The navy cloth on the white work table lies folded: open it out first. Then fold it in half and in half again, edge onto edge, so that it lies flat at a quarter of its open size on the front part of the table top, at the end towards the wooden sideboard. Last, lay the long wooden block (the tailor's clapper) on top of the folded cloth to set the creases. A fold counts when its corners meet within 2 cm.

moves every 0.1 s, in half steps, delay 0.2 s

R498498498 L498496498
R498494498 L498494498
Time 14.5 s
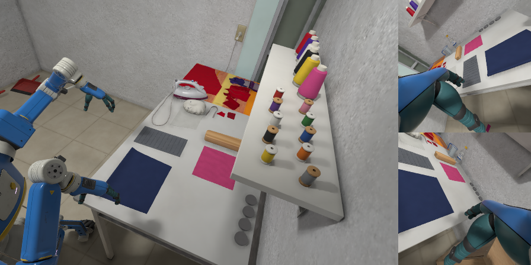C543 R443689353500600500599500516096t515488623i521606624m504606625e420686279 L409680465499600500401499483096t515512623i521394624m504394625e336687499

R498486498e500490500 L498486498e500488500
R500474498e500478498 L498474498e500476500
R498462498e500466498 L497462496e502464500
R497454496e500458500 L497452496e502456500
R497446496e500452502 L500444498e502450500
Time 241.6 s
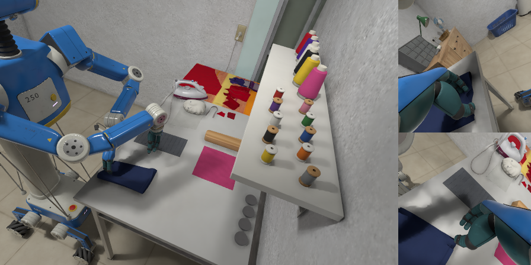C543 R476703431485587453525549583024t515527624i521567625m504566625e417657380 L430726418501600497494503600032t516472622i520430624m504422624e435667525

Lt500503501i501500501
Lm500502501
Lm500502501
Lt499503501
Lm500502500
hold
Lt500502501
Lt500503501
L498502500t500505501i500497501m500499500
L498500500t500508501i500494501m500497501
L498496500t500510501i500492501
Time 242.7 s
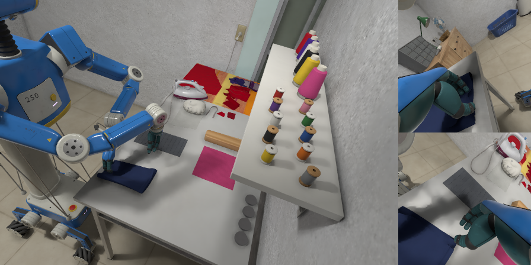C543 R476703431485587453525549583024t515527624i521567625m504566625e417656380 L430726418501600497494503600030t516474624i521431625m504426625e435667526

L498490500t500509500i500493500m500497500
L498474498t500507500
L498460502t500502500
L499450514
L498450523t500499500
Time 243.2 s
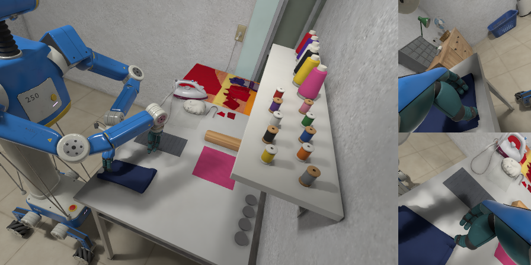C543 R476703431485587453525549583024t515527624i521567625m504566625e417657380 L430722418501600497494503600047t515485624i521423625m504423625e436666526

L499470516
L499490504
hold
hold
hold
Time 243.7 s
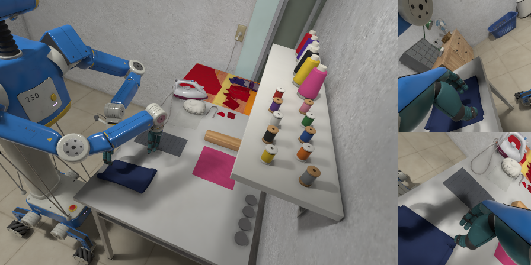C543 R476703431485587453525549583024t515527624i521567625m504566625e417657380 L431715422501600497494503600047t515484624i521422625m504422625e437660530

R486478456509506496500t500502500i500499500m500498500 L512476518502500500500t500502500i500497500m500497500
R476462413519512492500t500505500i500496500m500495500e477516376 L525454536504498501500t500514500i500486500m500485500
R469456390522514490500t500505500e463514358 L526446542t500516500i500484500m500484500
R465456391525514491500t500505500i500496500m500495500 L524446542504498501500m500487500
R464456397525516491500t500504500i500496500 L529446543504498499500
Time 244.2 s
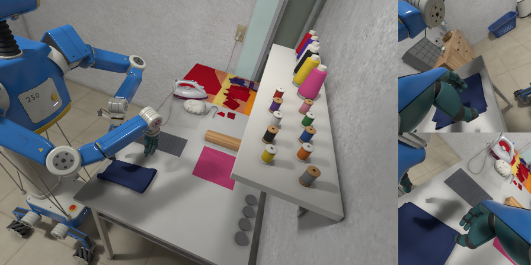C543 R474700423486590459530543585021t515529624i521565625m504565625e415659368 L434711426500600498493502600054t515487624i521419625m504419625e437655533

R465458399523516492500i500499500m500499500 L536444542504496499500
R461456400521520490500t501508498i500495499m500497499 L545446536502494502500
R457452400519524490500t500503499i500499500m500499500 L556444528502492500500
R449454404518528488500t501508498i500495499m500497499 L563440523502492500500
R444458409516530489500t499496501i500501501m500501501 L565436522500492500500
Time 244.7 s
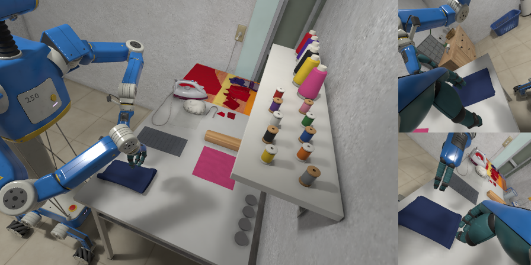C543 R465689396491598481546520586010t515535624i521561625m504560625e398665339 L443696437500600501490499599079t515500624i521406625m504406625e434638543

R440460409516530487500 L568436516500490500500
R441460411516530487500i500502501 L569438511500490500500
R440462409516530489500 L570438513500490500500e511472492
R445468415516528489500 L566440518500490500500
R466480447509518494500 L541460513
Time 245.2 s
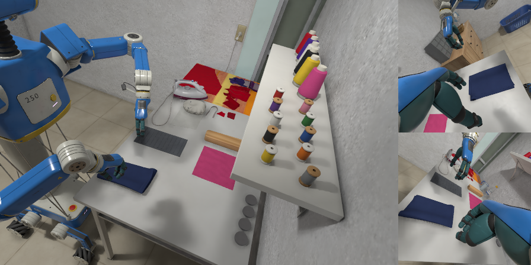C543 R449677369502600500571498570010t515535624i521559626m504559626e371668320 L464679442500600501481499598080t515500624i521406625m504406625e434629544

R487492484
L502498502
hold
hold
hold
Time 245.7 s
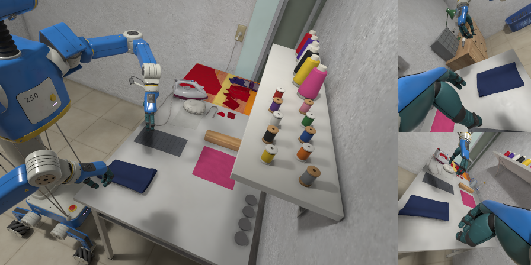C543 R443673360506600505578492561010t515534624i521559626m504559626e356668316 L471672444500600501478499597080t515500624i521406625m504406625e435625544

hold
L496498503
R500498502
hold
hold
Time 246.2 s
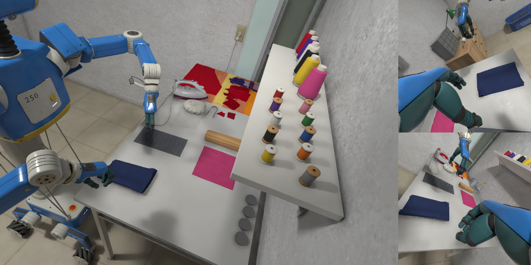C543 R443673360506600505578492562010t515534624i521559626m504559626e357668316 L471672444500600501478499597080t515500624i521406625m504406625e435625544

hold
B500503499
B501513497
B503527493
B504540490
B505551487
